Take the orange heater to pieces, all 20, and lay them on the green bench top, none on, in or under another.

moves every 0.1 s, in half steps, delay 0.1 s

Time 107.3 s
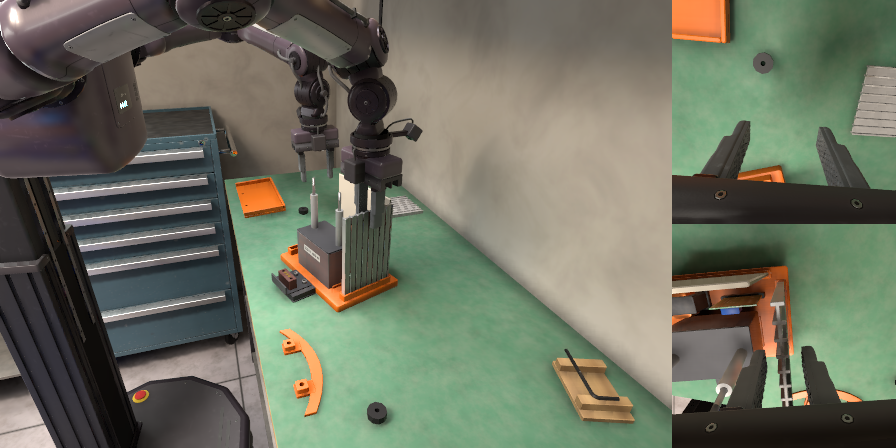C527 R515584417500600500557499418031e471489361 L487594501501600500595499530059e432502544

hold
hold
hold
hold
hold
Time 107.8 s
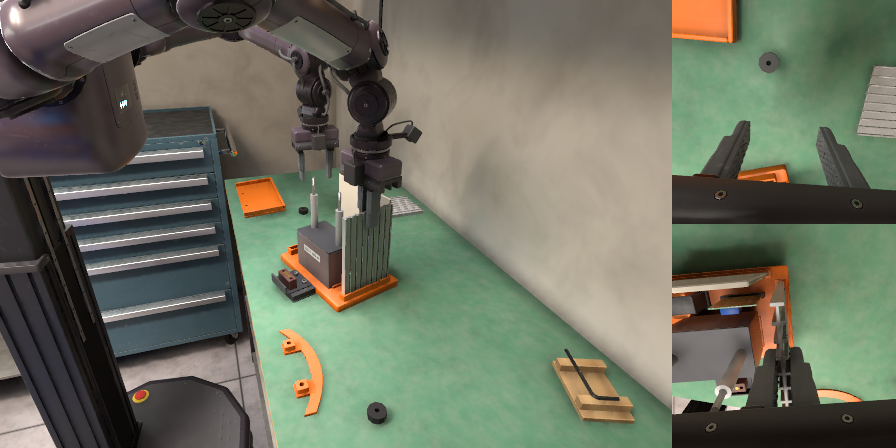C527 R515584417500600500557500418010e471489361 L487595501500600500595500531059e432502544

R497496500
R497492500
R497484500
R499474498
R499468498
R497468500
R497474500
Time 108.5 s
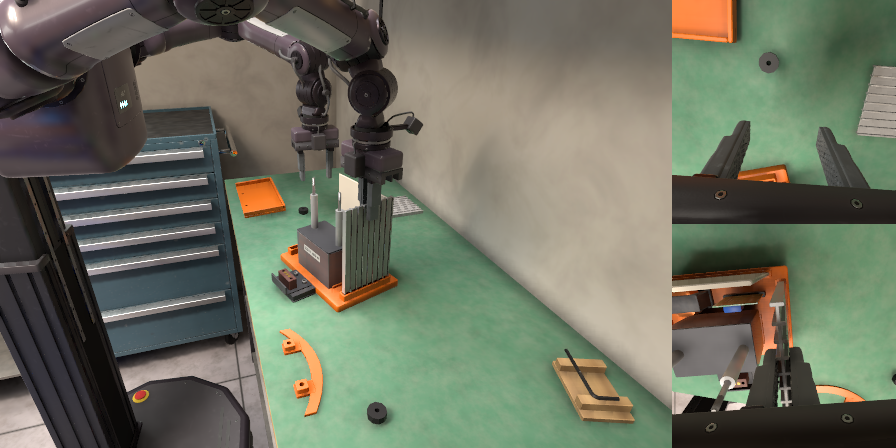C527 R515579417501600500557499418010e470486361 L487595501500600500595500530059e432502544

hold
R499494498
hold
hold
R510492493500502500500
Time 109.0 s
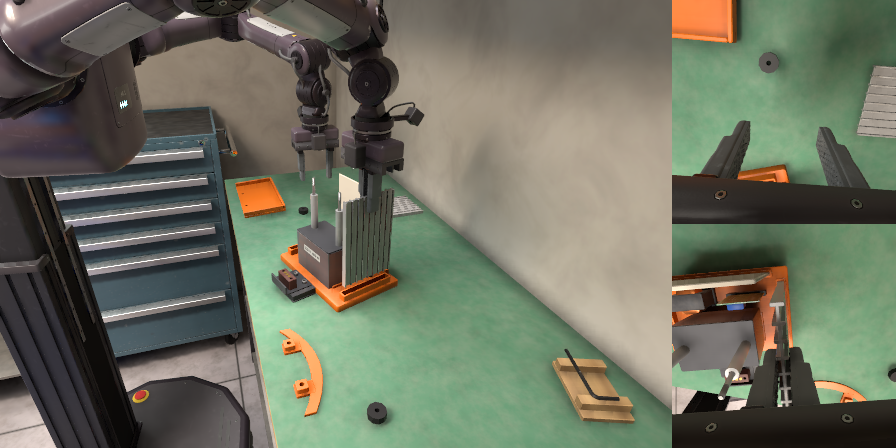C527 R515577417500600500557500418010e470485360 L487595501500600500595500531059e432502544

R529488486501506502500
R557492476505516504500
R579502466512530506500
R588508465520550507500
R586512469525564507500 L499496498
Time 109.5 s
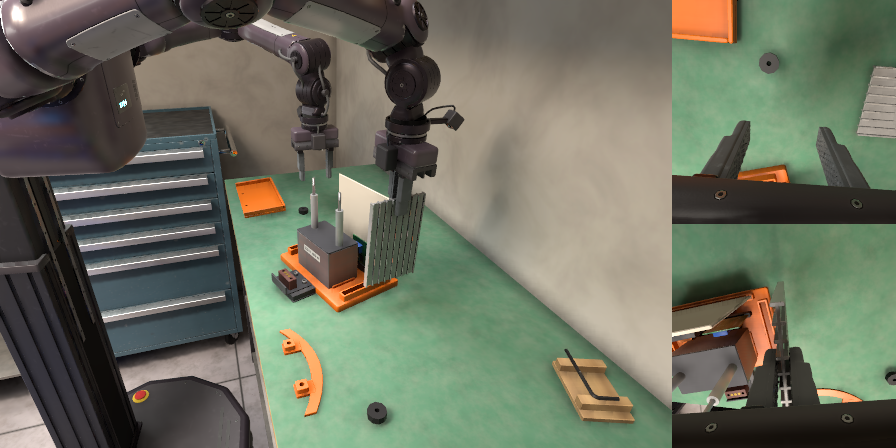C527 R532577410496599509536510407010e472490363 L487595501500600500595500531059e432502544

R577512473528570504500 L498482494e507482490
R568512477531572502500 L502462486502498499469e511462482
R559514482532572496500 L514440465502494499500e523444463
R556518481530574493500 L528426440500490500500e534434442
R553518481530574490500 L538428420500488500500e546440424
